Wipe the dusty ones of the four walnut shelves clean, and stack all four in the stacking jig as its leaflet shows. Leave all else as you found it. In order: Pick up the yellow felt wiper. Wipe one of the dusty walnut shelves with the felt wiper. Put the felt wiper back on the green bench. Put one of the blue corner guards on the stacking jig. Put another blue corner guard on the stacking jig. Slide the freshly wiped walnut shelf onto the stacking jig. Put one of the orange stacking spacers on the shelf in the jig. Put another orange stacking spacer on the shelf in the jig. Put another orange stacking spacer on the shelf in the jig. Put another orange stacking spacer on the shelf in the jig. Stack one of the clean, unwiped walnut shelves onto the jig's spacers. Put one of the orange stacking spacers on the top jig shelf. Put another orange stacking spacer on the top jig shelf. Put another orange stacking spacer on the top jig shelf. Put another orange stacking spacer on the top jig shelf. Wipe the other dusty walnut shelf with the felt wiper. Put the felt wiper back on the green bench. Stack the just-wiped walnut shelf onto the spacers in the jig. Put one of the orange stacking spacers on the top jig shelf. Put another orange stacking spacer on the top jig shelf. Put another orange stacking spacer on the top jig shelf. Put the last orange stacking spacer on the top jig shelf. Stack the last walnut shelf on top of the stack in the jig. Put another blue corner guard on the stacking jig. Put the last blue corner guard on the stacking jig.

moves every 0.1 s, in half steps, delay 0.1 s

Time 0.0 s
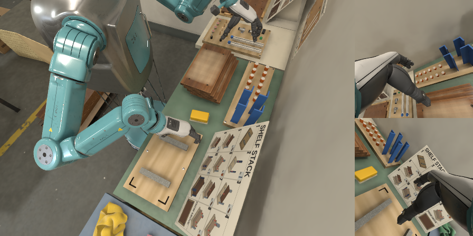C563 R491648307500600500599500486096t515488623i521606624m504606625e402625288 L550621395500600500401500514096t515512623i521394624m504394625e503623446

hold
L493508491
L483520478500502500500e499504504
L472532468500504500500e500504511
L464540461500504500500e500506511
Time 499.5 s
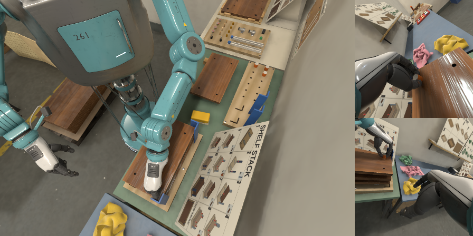C563 R400646286524597508542497409050t515502624i515591626m506543574e322623345 L471662268504599487514513598012t515468624i524441626m506442625e500607365

Lt500501500i500499500m500499500
Lt500501500
Lt500502500i499498500m500498500
Lt500502500i500498500m500498500
Lt500504500i500495500m500495500
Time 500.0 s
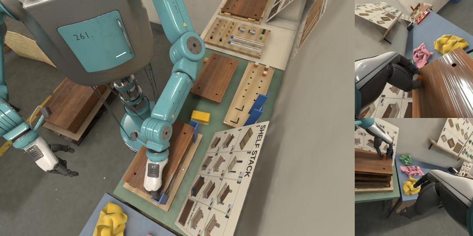C563 R400646286524597508542497409050t515502624i515591626m506543574e322623345 L471662268504599487514512598016t515470624i524438626m506439626e500607365

Lt500507500i500491500m500491500
Lt500504500i500493500m500493500
hold
Li500500499
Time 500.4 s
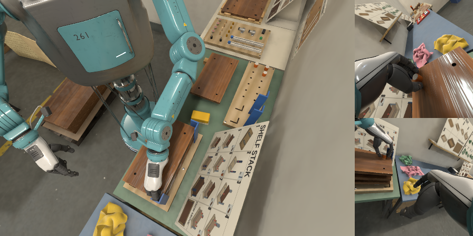C563 R400646286524597508542497409050t515502624i515591626m506543574e322623345 L471662268504599487514512598030t515476624i524430626m506431626e500607365

hold
hold
L499498502
L499498504
L500496504
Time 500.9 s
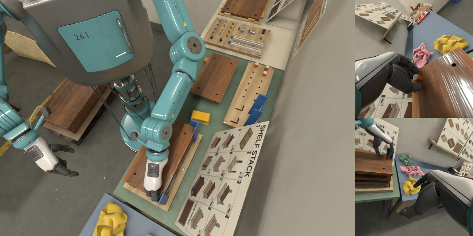C563 R400646285524597508542497409050t515502624i515591626m506543574e322623345 L471662268504599487514513598030t515476624i524431625m506431626e500607365

L501490503
L500484500
L498480499
L498478499
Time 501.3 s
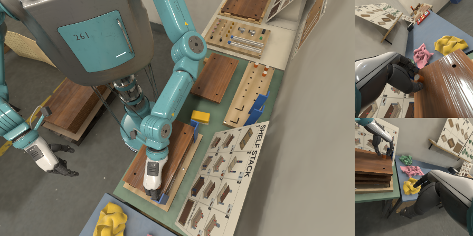C563 R400646285524597508542497409050t515502624i515591626m506543574e322623345 L471659269504599487514513598030t515476624i524431625m506431626e501607365

L497474501
L497480520503498499500
L494488545503496499500
L490498571500494500500
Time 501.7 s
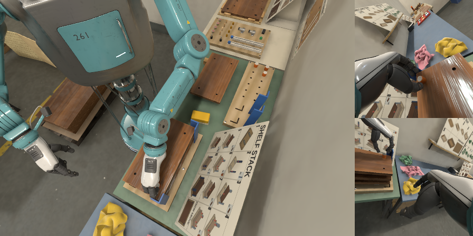C563 R400647285524597508542497409050t515502624i515591626m506543574e322623345 L470655273505599488512512599030t515476624i524431625m506431626e505607368

L492502589500494500500
L502502597503488499500
L514502599507482498500e541518554
L523500597508478497500
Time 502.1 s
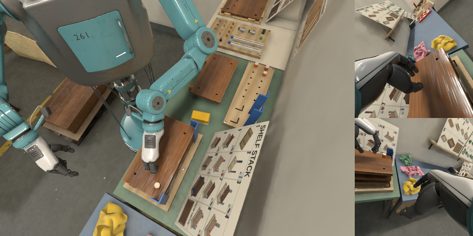C563 R400646286524597508542497409050t515502624i515591626m506543574e322623345 L470655293506599489504511599030t515476624i524431625m506431626e514613380

L531500593508478497500
L533500594508478497500
L534500596508478497500
L535500594505476498500
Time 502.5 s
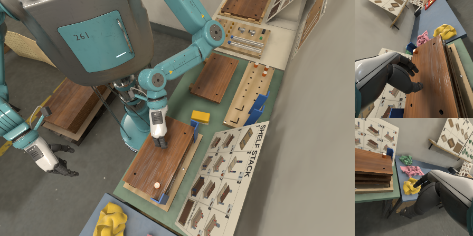C563 R400646286524597508542497409050t515502624i515591626m506543574e322623345 L477654313510599495488507599030t515476624i524431625m506431626e521616392

L537502593505474498500
L546504592507474498500e532494561
L556506590508472501500e537484565
L562506585508470501500
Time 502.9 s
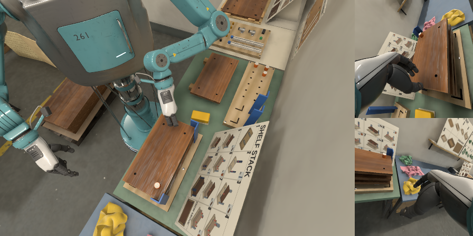C563 R400647285524597508542497409050t515502624i515591626m506543574e322623345 L487655333510599500469503595030t515476624i524431625m506431626e528615407

L565504582506470500500
L569506578504470500500
L571508572504472501500
L573512566502474501500
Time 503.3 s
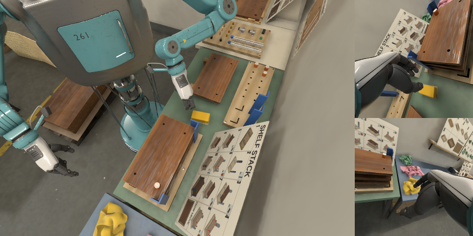C563 R400646286524597508542497409050t515502624i515591626m506543574e322623345 L501656350509599505449500586030t515476624i524431625m506431626e535608423

L575516563503474499500
L577520561503476499500e527436559
L580522560500476500500e524428554
L584522560500476500500
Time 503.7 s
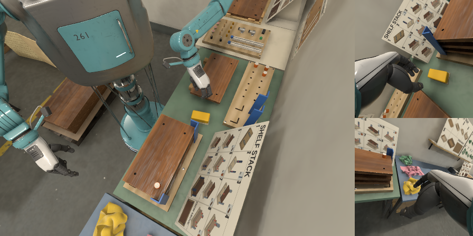C563 R400647286524597508542497409050t515502624i515591626m506543574e322623345 L517660363508599507434500576030t515476624i524431625m506431626e541595436

L586520561500476500500
L585520558500474500500
L584522555500474500500
L581520557501476498500
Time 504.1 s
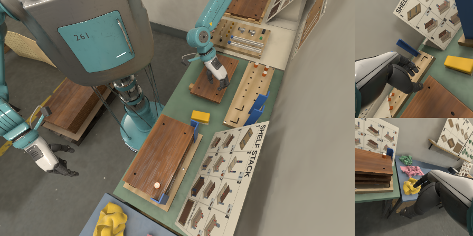C563 R400646286524597508542497409050t515502624i515591626m506543574e322623345 L535664376506599508422500562030t515476624i524431625m506431626e543580444

L581518558501476498500
L581518563500476500500
L580520565500476500500
L579520562500476500500
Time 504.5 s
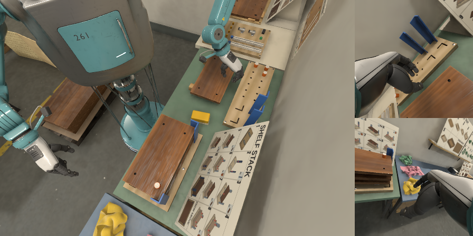C563 R400646286524597508542497409050t515502624i515591626m506543574e322623345 L553668389505599509412500547030t515476624i524431625m506431626e544570447

L581522558500476500500
L583522557501474498500
L582522559501476498500
L586520550500478500500
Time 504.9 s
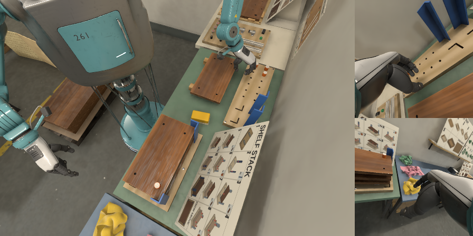C563 R400646285524597508542497409050t515502624i515591626m506543574e322623345 L570673401503599510405500530030t515476624i524431625m506431626e544567448

L588518538500482500500
L561512519
L523504507501496498500
L502500501
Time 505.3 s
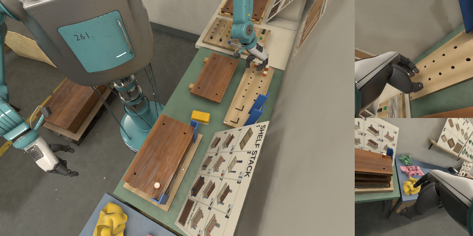C563 R401646286524597508542497409050t515502624i515591626m506543574e322623345 L583676407502599510402500522030t515476624i524431625m506431626e544569447

hold
L503500499t500502500i500498501m500498500
L523506500t500503500i500497501m500497500
L548512503500496500500
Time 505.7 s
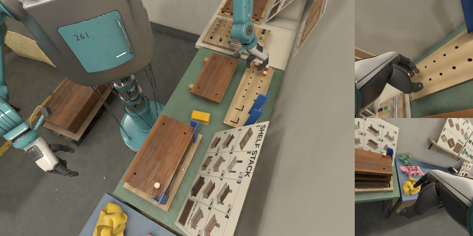C563 R400646286524597508542497409050t515502624i515591626m506543574e322623345 L585676407503599511402500522033t515477624i524429626m506429626e544570447

L561516504500494500500i500499500
L565518503498494499500
L554526504498494499500
L540534502
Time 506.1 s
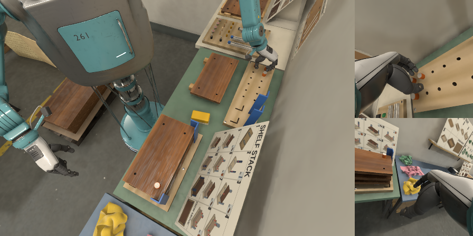C563 R400646286524597508542497409050t515502624i515591626m506543574e322623345 L597681408502599510402500517036t515478624i524428626m506428626e543578446

L523536502500498500500
L510530502
L503522499
L500518500
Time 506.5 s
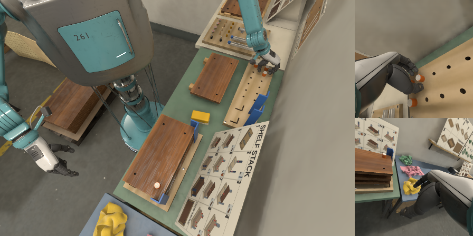C563 R400646286524597508542497409050t515502624i515591626m506543574e322623345 L600687408501599510401500517036t515478624i524428626m506428626e542585444

L502516501
L500514500
hold
L500502500
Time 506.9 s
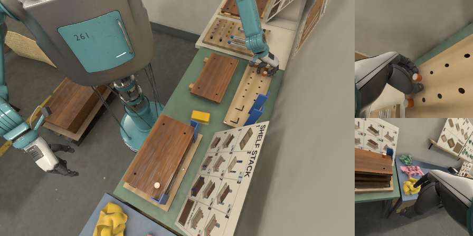C563 R400646286524597508542497409050t515502624i515591626m506543574e322623345 L600690408502599510401500517036t515478624i524428626m506428626e542588443

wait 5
L502500501
hold
L500500500
hold
hold
L504502501t500495500i500506500m500505500
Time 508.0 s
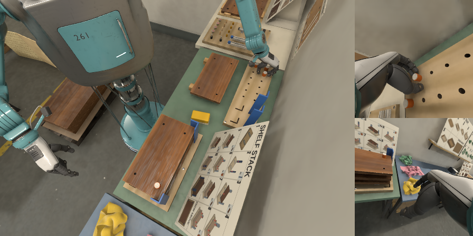C563 R400646286524597508542497409050t515502624i515591626m506543574e322623345 L601690408502599510401500517036t515478624i524428626m506428626e542588443

L508504501t500494500m500506500
L506504500i500507500m500506500
Lt500495500i500507500m500506500
Lt500496500i500507500m500506500
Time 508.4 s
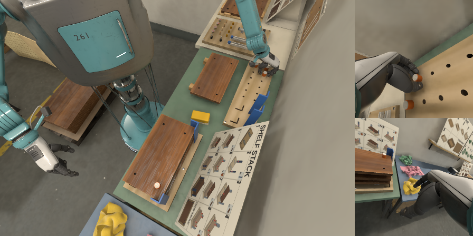C563 R400646285524597508542497409050t515502624i515591626m506543574e322623345 L602690408502599510401500517023t515473624i524435626m506434626e542589443

Lt500496500i500507500m500506500
Lt500496500i500507500m500506500
Lt500500499i499502499m500506499
Lt500498499i499504498m500502499
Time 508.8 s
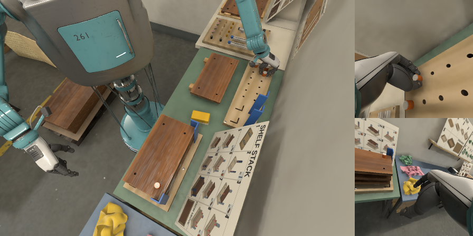C563 R400646285524597508542497409050t515502624i515591626m506543574e322623345 L602690408502599510401500517014t515470625i525441627m506441626e542589443

Lt500493498i499505498m500502498
Lt501490498i499506499
Lm500503499
hold
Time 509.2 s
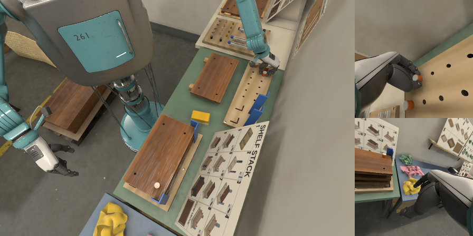C563 R400646285524597508542497409050t515502624i515591626m506543574e322623345 L602690408502599510401500517013t515469624i525442626m506441625e542589443

hold
L500496500t501493498
L502492501
L502486501
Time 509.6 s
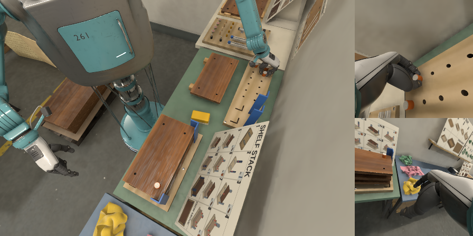C563 R400646285524597508542497409050t515502624i515591626m506543574e322623345 L602690408502599510401500517013t515469624i525442627m507441626e542588443

L503482499
L503476499
L498470499
L480468497500502500500
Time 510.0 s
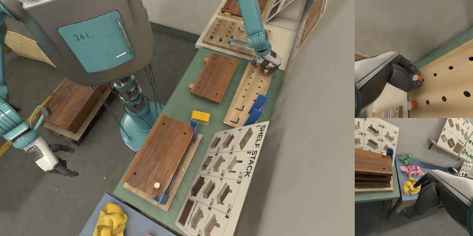C563 R400646285524597508542497409050t515502624i515591626m506543574e322623345 L602686408502599510401500517013t515469624i524442626m507441626e543584444

L462466494500506500500
L439460485500510500500
L421456478502516501500
L408460472501522503500t501490498i498507498m500504498
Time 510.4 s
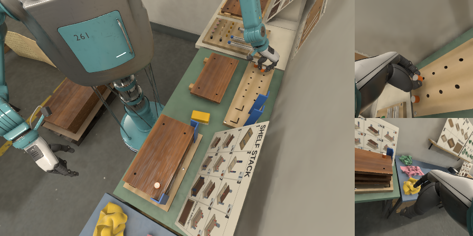C563 R400646286524597508542497409050t515502624i515591626m506543574e322623345 L592678406503599510402501522013t515469624i524442626m507441626e544572447

L405468468499526502500t501489497i498507497
L406472466499528502500
L410472466500528500500m499504498
L415474459502524501500
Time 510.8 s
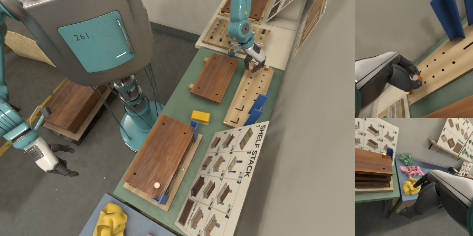C563 R400646286524597508542497409050t515502624i515591626m506543574e322623345 L573670399505599509408500540012t515469624i524442626m507442625e544563448

L420478450501522503500
L419480443499522502500
L415482442499522502500t501492498i499506498m500502499
L415484442500522500500
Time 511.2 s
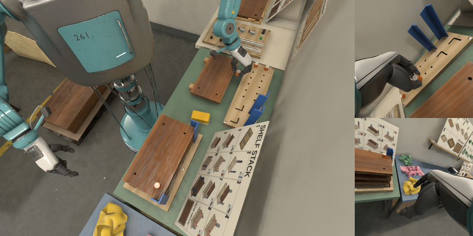C563 R400647285524597508542497409050t515502624i515591626m506543574e322623345 L555666388506599509416500555012t515469624i524442626m506442625e544566447

L418486441500522500500
L419486442499522502500m500503499
L419484442499522502500
L421482442500522500500
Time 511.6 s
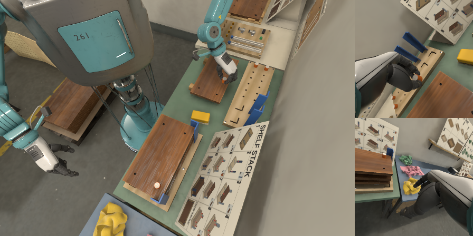C563 R400646286524597508542497409050t515502624i515591626m506543574e322623345 L537662376507599508426500568012t515469624i524442626m506441625e544577445

L419482442500522500500e494570470
L418480441500522500500e490572460
L416480440500522500500e484578451
L418482441499522502500e480578445
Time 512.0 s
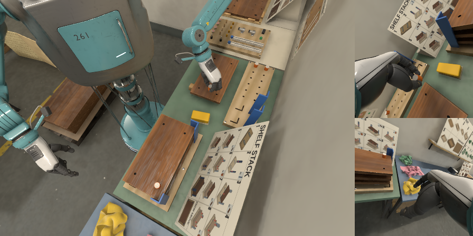C563 R400646285524597507542497409050t515502624i515591626m506543574e322623345 L520658363508599507438500579012t515469624i524442626m506441625e541593437

L423482439499522502500e477572438
L428484436500520500500e471566429
L434488432500518500500e468560421
L439494423500516500500e463552417
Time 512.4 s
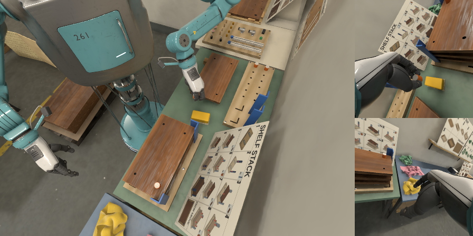C563 R400646285524597507542497409050t515502624i515591626m506543574e322623345 L504654350509599505451500587012t515469624i524442626m506441625e536608422

L447498415500514500500e462542415
L459500410500512500500
L475502409497512501500
L496502415497510501500t502490497m500504498
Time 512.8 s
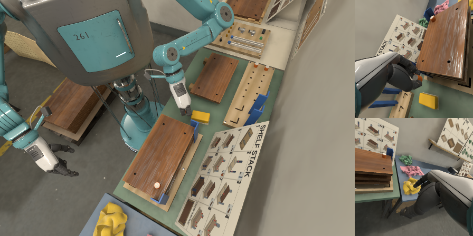C563 R400647285524597508542497409050t515502624i515591626m506543574e322623345 L494654332509599505460499592012t515469624i524442626m506441625e528615405

L513506426t502489497i499507498
L517510444500502500500
L511514466500502500500
L506510485497502501500
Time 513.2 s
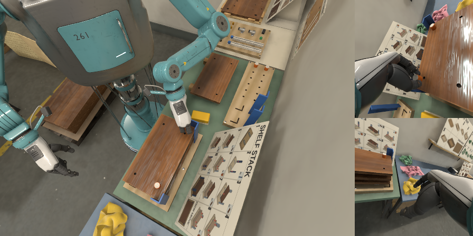C563 R400647285524597508542497409050t515502624i515591626m506543574e322623345 L495656318509599505464499593012t515469624i525442626m506442625e525615398

Lt501492498i498506498m500503499
L502500501
hold
Lt502492498
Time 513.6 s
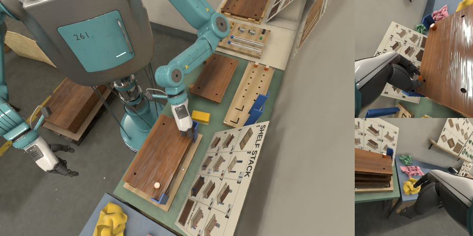C563 R400646286524597508542497409050t515502624i515591626m506543574e322623345 L496657316509600504465500593012t515469624i525442626m506441625e525615398

L497504501
L496508500
L496508500
L498508499
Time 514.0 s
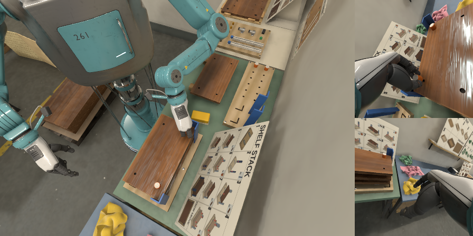C563 R400646286524597508542497409050t515502624i515591626m506543574e322623345 L495658316509600503464500593012t515469624i525442626m506441625e525615398

hold
hold
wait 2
L500502500
L500506500
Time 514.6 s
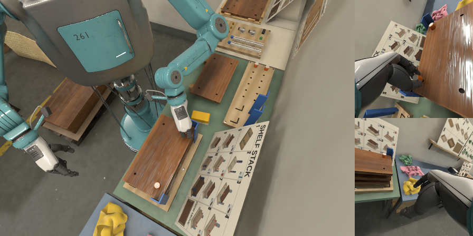C563 R400646285524597508542497409050t515502624i515591626m506543574e322623345 L495658316509600504464500593012t515469624i525442626m506441625e524616398

L500506500
L503506499
L503506499501500498500
L502506501
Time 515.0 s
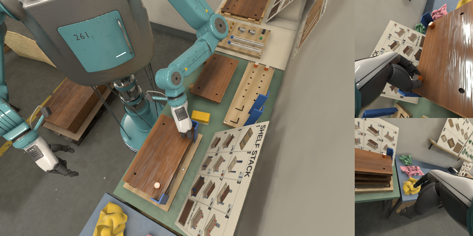C563 R400646286524597508542497409050t515502624i515591626m506543574e322623345 L495660316509599504464500593012t515469624i525442626m506442625e524616398

L499506502
L499508502
hold
L500504500
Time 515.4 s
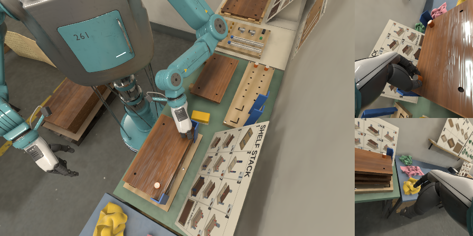C563 R400646286524597508542497409050t515502624i515591626m506543574e322623345 L495661317510599504464500593012t515469624i525442626m506441625e524616399

L500506500
L500506500
L500506500
L500506500
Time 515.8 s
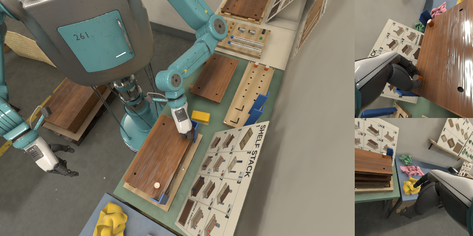C563 R400646286524597508542497409050t515502624i515591626m506543574e322623345 L495662316510599504464500593012t515469624i524442626m506442625e524617399

L500508500
L500500500t501490497
hold
hold
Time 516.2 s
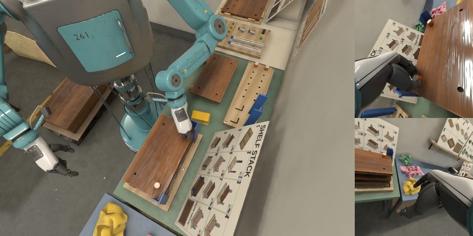C563 R400647285524597508542497409050t515502624i515591626m506543574e322623345 L495662316510599504464500593012t515469624i524442626m506442625e524617399

hold
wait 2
Lt501493498i499504498m500502499
Lt500498500i500501500m500501500
Lt500501500i500499500m500499500
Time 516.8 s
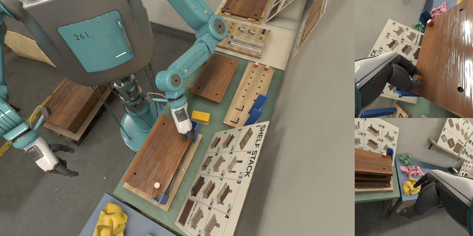C563 R400646286524597508542497409050t515502624i515591626m506543574e322623345 L495662316510599504464500593012t515469624i524442626m506441625e524617399

Lt500501500i500499500m500498500
Lt500502500i500498500m500498500
Lt500502500i500497500m500497500
Lt500506500i499491500m500492500
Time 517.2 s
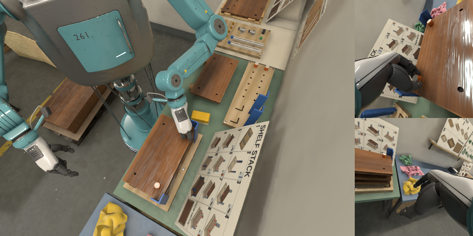C563 R400646285524597508542497409050t515502624i515591626m506543574e322623345 L495662316510599504464500593017t515471624i525440626m506439626e524617399

Lt500508500i499488500m500490500
Lt500505500i499491499
Li500496499
hold
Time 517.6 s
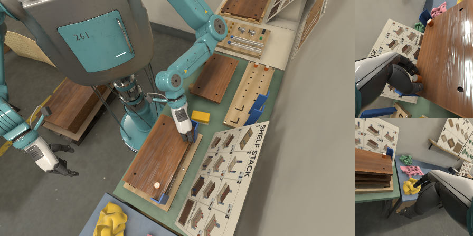C563 R400646286524597508542497409050t515502624i515591626m506543574e322623345 L495662316510599504464500593035t514478624i524428625m506429626e524617399

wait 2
L497500501
L497498501
L499494502
L501488503
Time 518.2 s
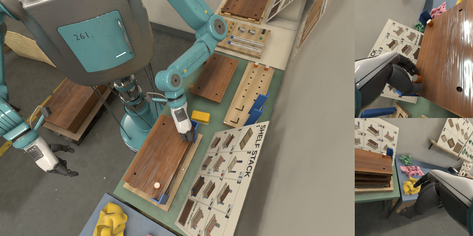C563 R400646286524597508542497409050t515502624i515591626m506543574e322623345 L495662317510599504464500593035t514478624i524428625m506429626e524617399

L499482502
L499478502
L500474500
L497472503
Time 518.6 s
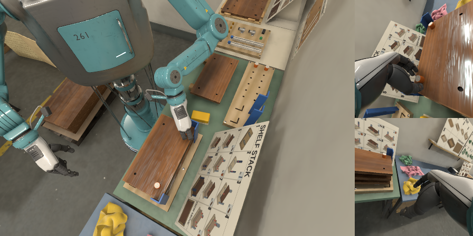C563 R400646286524597508542497409050t515502624i515591626m506543574e322623345 L495658317510599504464500593035t514478624i524428625m506429626e524616399

L484480520499496502500
L474490539499494502500
L472498562500490500500
L484502577500488500500
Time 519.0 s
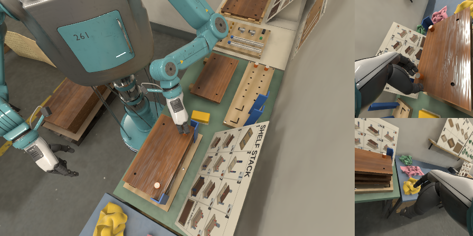C563 R400647285524597508542497409050t515502624i515591626m506543574e322623345 L491654323509600503462500592035t514478624i524428625m506429626e524616400

L512506586499486502500e525494563
L537508589499486504500
L549508589501486503500
L551510586501486503500
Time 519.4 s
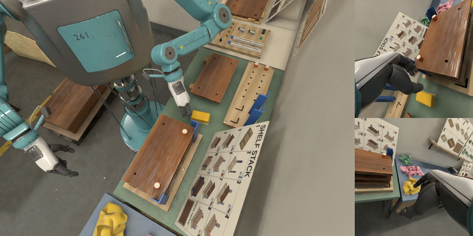C563 R400646286524597508542497409050t515502624i515591626m506543574e322623345 L496656344507600503451500587035t514478624i524428625m506429626e531614418

L553514580499484502500
L560516574499482502500
L565518570499478502500
L569518565499478502500
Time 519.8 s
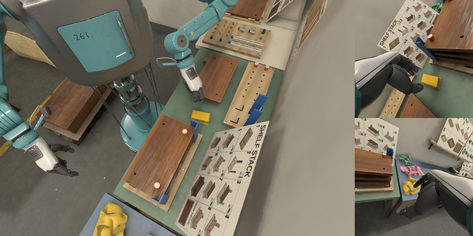C563 R400646286524597508542497409050t515502624i515591626m506543574e322623345 L507658358505600503442500581035t514478624i524428625m506429626e536605431

L573518562499478502500
L575518561500476500500
L576520559498476499500
L575520561497478501500
